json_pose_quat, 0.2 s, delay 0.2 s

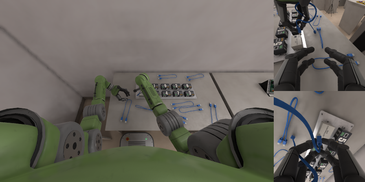R 505 -78 115, 16 -17 -97, 92 37 9, 6, tips 18 -11 145, 18 11 145, -18 5 147, -18 -4 147. L 455 92 113, -29 -77 -58, -94 34 1, 27, tips 18 22 147, 18 -21 147, -18 -21 147, -18 21 147. Base. Head 0 60. Camera 99 0 850, 49 0 -87, 0 -100 0
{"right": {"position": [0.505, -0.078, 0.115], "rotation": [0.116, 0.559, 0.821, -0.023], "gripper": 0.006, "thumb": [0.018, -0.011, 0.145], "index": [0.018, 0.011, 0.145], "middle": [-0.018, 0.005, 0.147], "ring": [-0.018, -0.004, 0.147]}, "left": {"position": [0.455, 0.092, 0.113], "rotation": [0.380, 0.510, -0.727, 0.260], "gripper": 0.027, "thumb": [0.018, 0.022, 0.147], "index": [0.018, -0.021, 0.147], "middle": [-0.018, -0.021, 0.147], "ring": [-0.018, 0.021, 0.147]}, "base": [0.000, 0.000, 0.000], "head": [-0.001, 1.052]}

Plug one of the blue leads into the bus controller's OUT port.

{"right": {"position": [0.533, -0.105, 0.113], "rotation": [0.134, 0.689, 0.700, -0.133], "gripper": 0.000, "thumb": [0.018, 0.018, 0.127], "index": [0.018, -0.029, 0.117], "middle": [-0.018, -0.038, 0.112], "ring": [-0.018, 0.039, 0.112]}, "left": {"position": [0.456, 0.092, 0.113], "rotation": [0.381, 0.510, -0.726, 0.260], "thumb": [0.018, 0.021, 0.147], "middle": [-0.018, -0.022, 0.147], "ring": [-0.018, 0.022, 0.147]}, "head": [-0.003, 1.053]}
